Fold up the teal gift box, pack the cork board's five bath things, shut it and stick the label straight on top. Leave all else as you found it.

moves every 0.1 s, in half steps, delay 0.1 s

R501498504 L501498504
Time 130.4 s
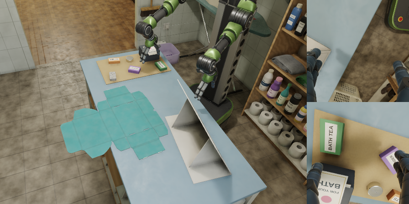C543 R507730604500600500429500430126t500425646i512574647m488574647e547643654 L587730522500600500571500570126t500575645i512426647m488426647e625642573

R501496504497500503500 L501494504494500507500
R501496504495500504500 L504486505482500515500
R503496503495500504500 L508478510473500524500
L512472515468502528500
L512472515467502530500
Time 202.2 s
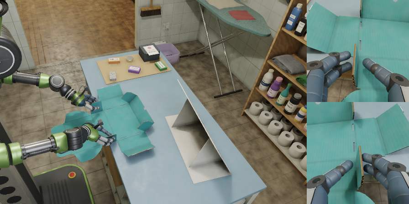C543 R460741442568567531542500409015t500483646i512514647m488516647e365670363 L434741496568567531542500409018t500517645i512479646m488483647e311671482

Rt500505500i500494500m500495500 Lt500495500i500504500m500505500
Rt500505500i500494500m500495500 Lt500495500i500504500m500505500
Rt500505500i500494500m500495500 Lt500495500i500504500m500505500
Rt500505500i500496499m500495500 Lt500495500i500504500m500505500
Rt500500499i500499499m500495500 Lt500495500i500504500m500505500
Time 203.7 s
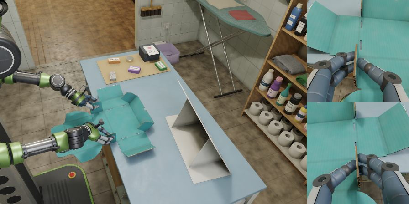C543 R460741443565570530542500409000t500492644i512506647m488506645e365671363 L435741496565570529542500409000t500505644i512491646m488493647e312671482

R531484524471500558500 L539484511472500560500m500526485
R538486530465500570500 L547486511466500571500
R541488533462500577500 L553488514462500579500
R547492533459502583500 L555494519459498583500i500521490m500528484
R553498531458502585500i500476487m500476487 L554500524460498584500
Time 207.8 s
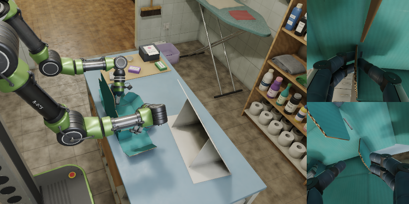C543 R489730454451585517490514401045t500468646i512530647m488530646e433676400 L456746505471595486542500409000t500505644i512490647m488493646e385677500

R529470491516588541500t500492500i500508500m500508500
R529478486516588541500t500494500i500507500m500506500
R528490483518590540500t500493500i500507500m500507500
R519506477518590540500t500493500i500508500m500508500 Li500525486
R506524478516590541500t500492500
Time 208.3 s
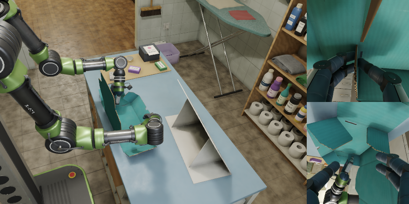C543 R496725451455563563425511435070t500456646i512543647m488543646e423680392 L456746505471595486542500409000t500505644i512490647m488493646e385677500

R496534478514576535500t500493500i500507500m500507500
R490542480510556526500t500487500i500514500m500514500
R492534484506534515500t500481500i500521500m500520500
Rt500477500i500524500m500521501
hold
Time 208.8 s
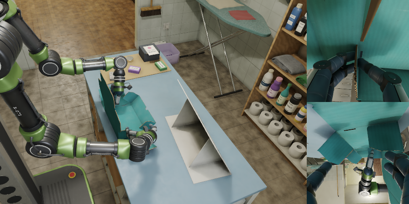C543 R496731448472551582405499468105t500438646i512561647m488560647e411682390 L456746505471595487542500409000t500505644i512490647m488493646e385677500

Rm500510499
hold
hold
R493512516499502498500m500501500
R488526529
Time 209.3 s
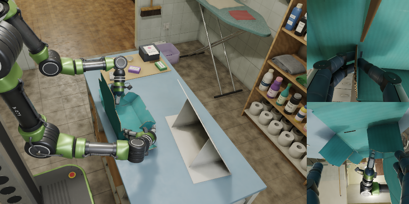C543 R495732448473551582405498470126t500425646i512574647m488573646e410682390 L456746505471595487542500409000t500505644i512490647m488493646e385677500

R483530534
R484526530
R488524520500500496500 Lt500474484i500525485
R493526509503500492500
R497522503
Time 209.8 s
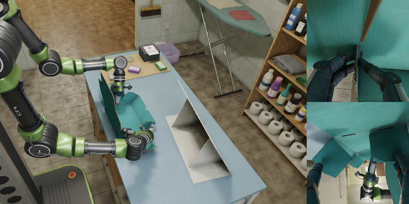C543 R493737454474551582405500470126t500425646i512574647m488574647e409682390 L456746505471595487542500409000t500505644i512490646m488493646e385677500

hold
hold
hold
R493514498m500498501
Ri500498501
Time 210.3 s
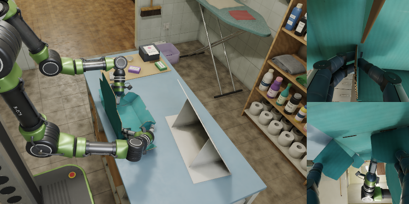C543 R494738454474550583404498471126t500425646i512575646m488575646e411682390 L456746506471595487542500409000t500505644i512490646m488493646e385677500

Ri500497501 L500502496501500497500t500486493i500514494m500514494
R493512498500500489500m500497502 L504498494t500499500i500501500m500501500
L517484500t500501500i500498500m500499500
Ri500497501 L535464512t500503500i500497500m500498500
L555450526t500503499i500496499m500497499
Rm500496501 L564452533t500509499i500492499m500493499
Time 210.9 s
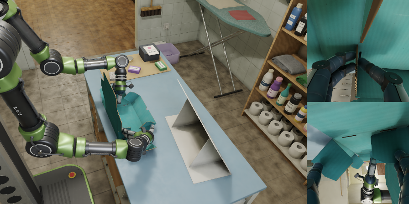C543 R494738454474550583404498471126t500425646i512574647m488575647e411682390 L459743506472595487542500409002t500508645i512488647m488490647e387676500

L567466534t500517501i500485500m500483500
L564482533t500521501i500482500m500479500
L559494531t500507501i500495501m500493501
Rm500495502 L553502526501500497500t500508500i500495500m500494500
L540506521
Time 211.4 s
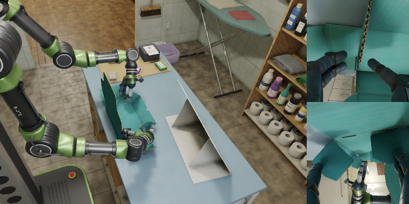C543 R494738454474550583404498471126t500425646i512574646m488575646e410682390 L473738513472595487542500409036t500526646i512473647m488473647e401669506

L524504512
L510502505501500497500t500502500
Ri500497501m500494502
Lt500495500i500505500m500505500
hold
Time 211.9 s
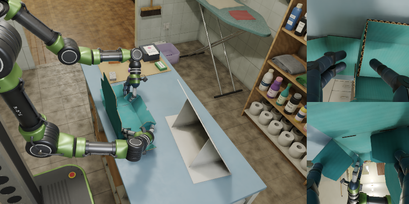C543 R494738454474550583404498471126t500425646i512574646m488575646e410682390 L477739515473595487542500409042t500530645i512471647m488471646e406665508

Ri500498501m500494502 Lt500495500i500505500
R494512500 Lt500495500i500505500m500505500
Lt500495500i500505500m500505500
Lt500495500i500505500
Rm500494503 Lt500495500i500505500m500505500
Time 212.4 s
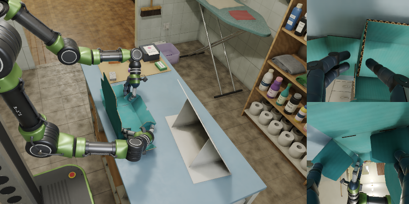C543 R494738454474550583404498471126t500425646i512573647m488574646e410682390 L477739515473596487542500409026t500522645i512479647m488479646e406665508

Lt500495500i500505500m500505500
Lt500495500i500505500
Rm500493503 Lt500495500i500505500m500505500
Lt500495500i500505500m500505500
Lt500495500i500505500m500505500
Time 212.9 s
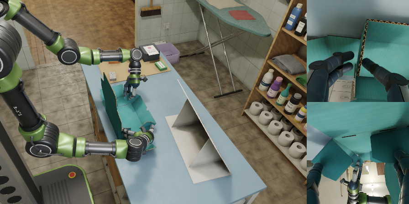C543 R494738454474550583404498471126t500425646i512573647m488574647e410682390 L477739515473596487542500409012t500515645i512485647m488485647e406665508

Ri500499501m500493502 Lt500495500i500505500m500505500
Lt500495500i500505500m500505500
Lt500495500i500505500m500505500
Lt500495500i500505500m500505500
Lt500494497i500504498m500505498
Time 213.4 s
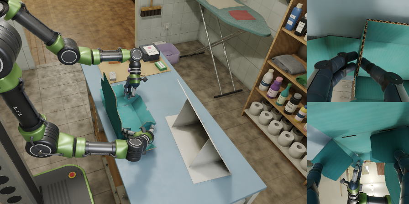C543 R494738454474550583404498471126t500425646i512573647m488574646e410682390 L477739515473596487542500409000t500509646i512492647m488491648e406665508

Lt500483490i500513493m500514493
Rm500492503 Lt500473482i500521488m500522487
Ri500499500 Lt500472480i500522487m500524486
Lt500472481i500522487m500524486
Ri500500499 Lt500473482
Li500522488m500524487
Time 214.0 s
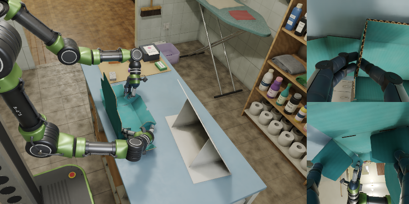C543 R494738454474550583404498471126t500425646i512573647m488574646e410682390 L477739515473595488542500409000t500506644i512494646m488492646e406665508

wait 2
L501498502
hold
Ri500500501
L500498500
Rm500491503
hold
Ri500501500 L497500499503498497500
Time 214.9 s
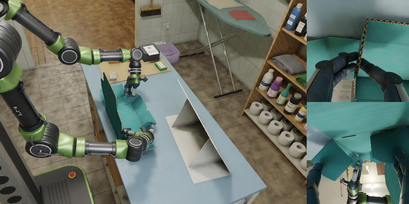C543 R494738454474550583404498471126t500425646i512573647m488574646e410682390 L477739515473595487542500409000t500507644i512494646m488492646e407665508

L489506494510498481500
L479514485518498463500
L469518480525500447500
L464520480528500440500
Ri500501499 L465522482531500436500
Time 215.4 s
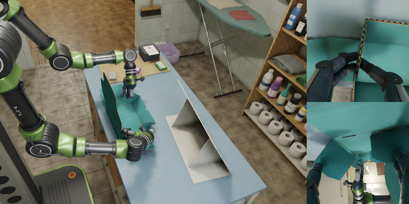C543 R494738454474550583404498471126t500425646i512573647m488574646e410682390 L475740514489599495542500409000t500506644i512494646m488492646e394673503

Ri500502499 L467524483530500439500
L471524486523500454500
Ri500502499 L474524489515500473500
L479524491506500487500
Ri500502499 L481524490
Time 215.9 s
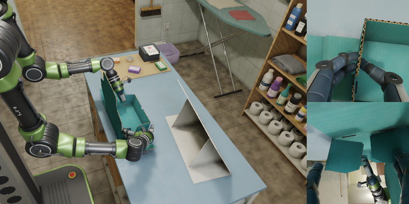C543 R494738454474550583404498471126t500425646i512573647m488574646e411682390 L470744511526596512542500409000t500506644i512494646m488492646e367681493

Ri500502499
L489514494
Ri500502499 Lt500473483m500525486
hold
hold
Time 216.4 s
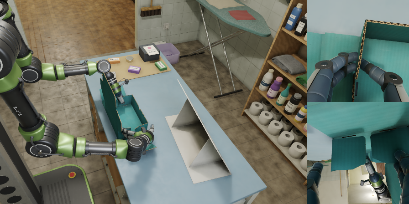C543 R494738454474550583404498471126t500425646i512574646m488574646e411682390 L468746510529595514542500409000t500506644i512494645m488492646e363682492

R495512509503480490500
R495512519503462490500m500490504
R492512529505448490500
R488512530505446490500i500502500
R486512529505448491500i500500501
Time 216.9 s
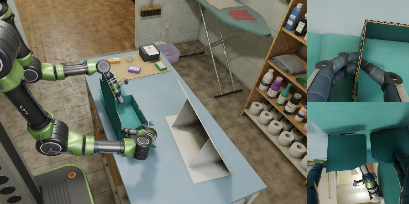C543 R493738457459549577412498453126t500425646i512575646m488574647e419680392 L468746510529595514543500409000t500506644i512494645m488492646e363682492

R483512528505450491500i500499501
R483512524505454491500i500498501
R484510519505460491500i500497501
R489510511505472491500i500496501m500493502
Ri500495501
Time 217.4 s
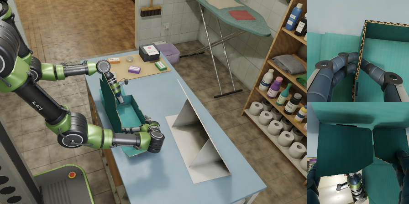C543 R490738463436547561430498428126t500424645i512577646m488572648e436675397 L468746510529595513543500409000t500506644i512494645m488492646e363682492

Rt500501500m500494502
Ri500494502
Ri500494503m500495502
Rt500502501i500493503 Lt500474484m500526485
Rm500496501 Lt500486493i500512495m500514493
Rt500503501i500492503 Lt500499500i500501500m500501500
Rm500497501 Lt500501500i500499500m500498500
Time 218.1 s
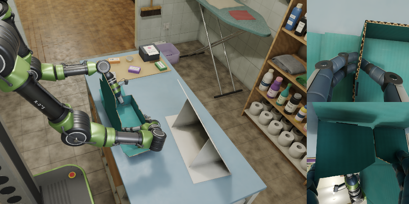C543 R489738463434547559433498426126t500424645i512576645m488572648e439674398 L468746510529595513542500409000t500507644i512493646m488492646e363682492

Ri500491504 Lt500502500i500497500m500497500
Rm500498501 Lt500503499i500497499m500496499
Ri500490504 Lt500509500i500492500m500492500
Rm500498500 Lt500519500i500483500m500485500
Rt500502501i500489504m500498500 Lt500520501i500481501m500483500
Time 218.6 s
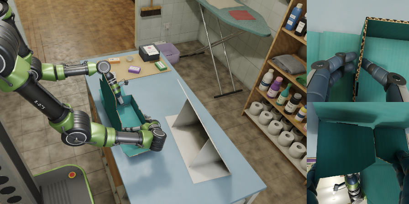C543 R490738463434547559433498426126t500425645i512577646m488572647e439674398 L468747510528595513542500409010t500513644i512488646m488486646e363682492

Ri500488504m500499500 Lm500487500
hold
Ri500487504
Rm500500501
Rt500503502i500486505m500501500 L507488502495500510500
L518468508487500527500
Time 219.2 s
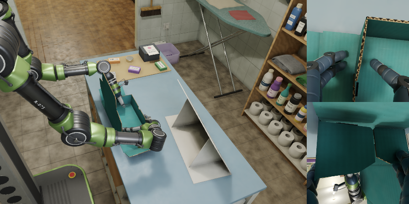C543 R490738463434547559433498426126t500424645i512576645m488572647e439674398 L468747510528595513542500409043t500531645i512471646m488471646e363682492

Ri500486505 L528434511482502531500
Ri500485505m500502499 L529404512478502520500
L515396518475500501500t500508500i500492500m500492500
Rt500503501i500484505m500502499 L496408534471498488500
L481428546468498478500t500508500i500492500m500492500
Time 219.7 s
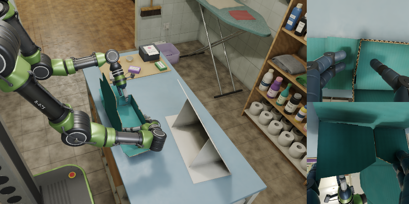C543 R490738463434547559433498426126t500425646i512576646m488572647e439674398 L472734512516599501542494409045t500532645i512470646m488470646e375680497

Ri500483506 L474442555466498474500t500510500i500489500m500489500
Rm500503499 L475448557466496474500t500507500i500493500m500493500
Ri500482506 L477450556466496474500t500513500i500486500m500486500
Rm500504499 L478454558466496474500t500505500i500494500m500494500
L475460561466496474500t500511500i500488500m500488500
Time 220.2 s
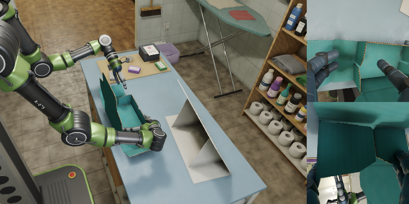C543 R490738463434547558433498426126t500426646i512576646m488572647e439674398 L468720522531592478541466415072t500546645i512456647m488456647e372680500

Ri500481505m500504498 L469476564466496474500t500505500i500495500m500495500
Ri500480506 L462500562466496474500t500512500i500488500m500488500
Rm500505498 L459522559470498477500t500514500i500486500m500486500
Rt500502500i500480506m500505498 L459538555476498482500t500513500
Rm500506498 L469536542484498487500
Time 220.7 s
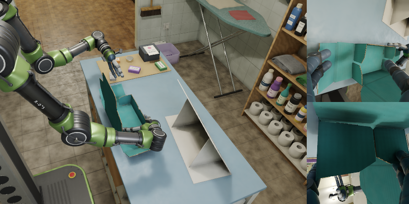C543 R490738463434548558433498426126t500425646i512576646m488572647e439674398 L462716534548577458534440428102t500560645i512441647m488441647e371679507

Ri500479506 L481524523
hold
Ri500478506m500506497 L497502499
L499500498
Rt500502501i500477506m500507497
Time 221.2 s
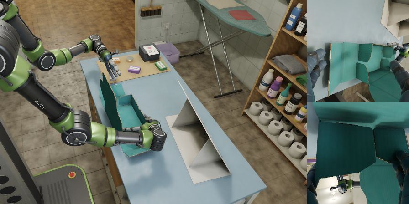C543 R490738463434548558433498426126t500425645i512576646m488572647e439674398 L458721540552571453531433433117t500568645i512434647m488434647e372678510

hold
Rm500508497
hold
Rt500503502i500476507 L501502497
Rm500508496
Rm500509496
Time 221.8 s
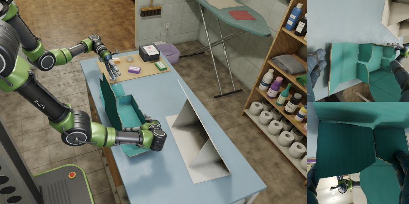C543 R490738463434548558433498426126t500425645i512575646m488572647e439674398 L458721540552571453531433433117t500568645i512434647m488434647e372678510

Ri500475507
hold
Ri500474507m500510496
L501504497
L503528497
Ri500473507m500510495 L506556493
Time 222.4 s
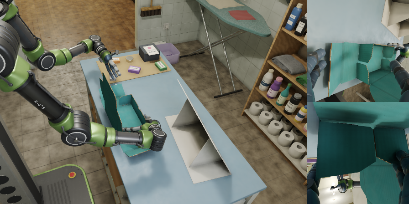C543 R490738463434548558433498426126t500425646i512576646m488572647e439674398 L458721540552571453531433433117t500568645i512434647m488434647e372678510

L507576491
Rm500511495 L506578489
Ri500472507 L506566489
Rt500503501 L509554484
Rm500512495 L521534462
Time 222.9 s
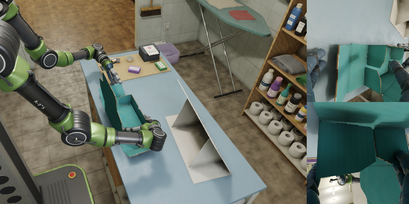C543 R490738463434548558433498426126t500425646i512576646m488572647e439674398 L460736538552571453531433433117t500568645i512434647m488434647e374677513

Rt500502500i500471507 L535518435
Rm500512494 L543506417
Ri500470507 L540502411
L538498416500500500500
Ri500470507m500513494 L534498427
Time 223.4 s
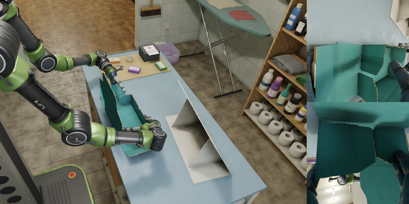C543 R490738463434548558433498426126t500425645i512575646m488572647e439674398 L466739524552572453531433432117t500568645i512434647m488433647e374678508

Ri500470507 L525488449495500498500
Ri500470507m500513494 L514476469490500495500
L507458484481500490500
Ri500469507 L504446488473500485500
Rt500502502 L503444490462498479500m500503501
